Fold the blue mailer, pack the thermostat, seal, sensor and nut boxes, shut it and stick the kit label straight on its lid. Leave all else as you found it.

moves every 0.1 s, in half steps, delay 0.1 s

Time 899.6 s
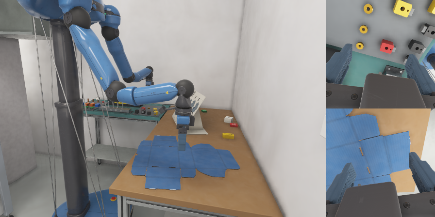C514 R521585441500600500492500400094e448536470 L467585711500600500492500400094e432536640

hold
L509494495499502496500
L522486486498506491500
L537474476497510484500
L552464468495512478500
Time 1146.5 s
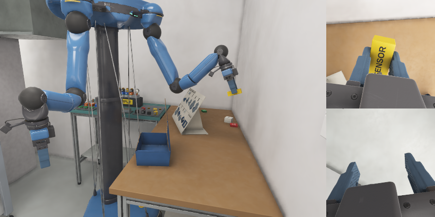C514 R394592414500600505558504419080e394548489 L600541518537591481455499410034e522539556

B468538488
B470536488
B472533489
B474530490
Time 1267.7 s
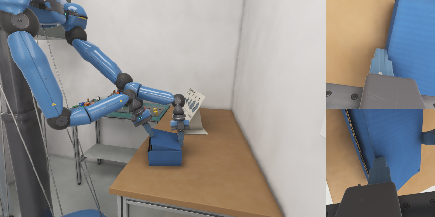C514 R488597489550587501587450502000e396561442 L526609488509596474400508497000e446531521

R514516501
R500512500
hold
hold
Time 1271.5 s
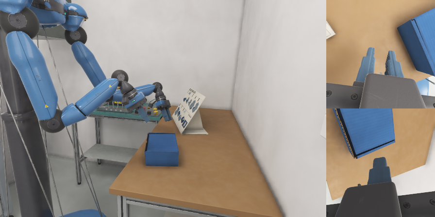C514 R484571471554584501584446503000e392562437 L510595551536582456444481419022e414555550

L479498540479470503500
L480494538479470503500
L480496535479472503500
L482496537479472503504
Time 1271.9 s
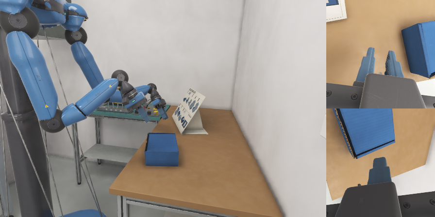C514 R484571471554584501584446503000e392562437 L506594560546575452464466413022e408557552

L480494538479472503500
L480494538477472501505
L480492535474472501500
L479490534474472501500
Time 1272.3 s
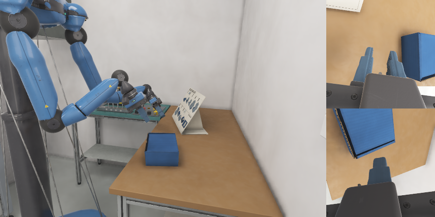C514 R484571471554584501584446503000e392562437 L502593568555568451484451414027e402559553

L479490537477474501500
L479490537477474501503
L479490537476474500500
L480490538475474498500
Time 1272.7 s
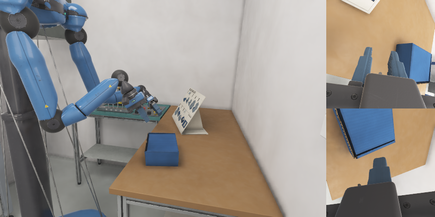C514 R484571471554584501584446503000e392562437 L497591576565559451502435424030e398560553

L480488538475474498500
L480488538473474499500
L480488538475474498500
L479486540475474498503
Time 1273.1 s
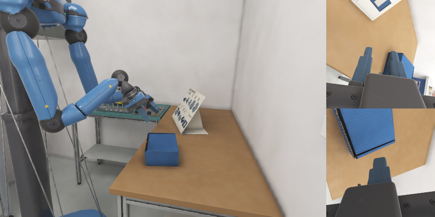C514 R484571471554584501584446503000e392562437 L492589585575549455515421440030e394561553

L476484539473474497500
L473484536473474497504
L473482539475476495500
L473482542474476494500
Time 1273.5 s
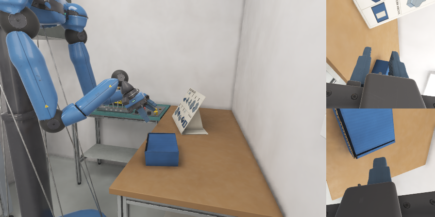C514 R484571471554584501584446503000e392562437 L487585593584539462523411461034e389561552

L471484540472476495500
L471484540474478494500
L476484534479482494500
L481488524485486495505
